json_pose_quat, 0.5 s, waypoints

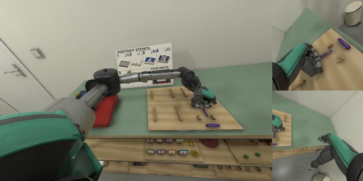R 532 -199 242, 0 0 -100, 100 0 0, 96, tips 15 -12 123, 21 106 124, 4 106 125, -13 107 122, -28 104 102. L 607 57 9, 0 0 -100, -56 83 0, 12, tips 17 -28 106, 18 -66 108, 6 -44 75, -10 -40 66, -21 -39 60. Base. Head 41 26. Camera 168 60 407, 56 59 -58, 64 -76 -15
{"right": {"position": [0.532, -0.199, 0.242], "rotation": [0.001, -0.707, -0.707, 0.001], "gripper": 0.096, "thumb": [0.015, -0.012, 0.123], "index": [0.021, 0.106, 0.124], "middle": [0.004, 0.106, 0.125], "ring": [-0.013, 0.107, 0.122], "little": [-0.028, 0.104, 0.102]}, "left": {"position": [0.607, 0.057, 0.009], "rotation": [0.001, 0.290, -0.957, 0.000], "gripper": 0.012, "thumb": [0.017, -0.028, 0.106], "index": [0.018, -0.066, 0.108], "middle": [0.006, -0.044, 0.075], "ring": [-0.010, -0.040, 0.066], "little": [-0.021, -0.039, 0.060]}, "base": [0.000, 0.000, 0.000], "head": [0.715, 0.460]}

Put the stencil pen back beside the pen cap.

{"left": {"position": [0.607, 0.057, 0.003], "index": [0.018, -0.065, 0.108], "ring": [-0.010, -0.040, 0.067]}, "head": [0.713, 0.460]}
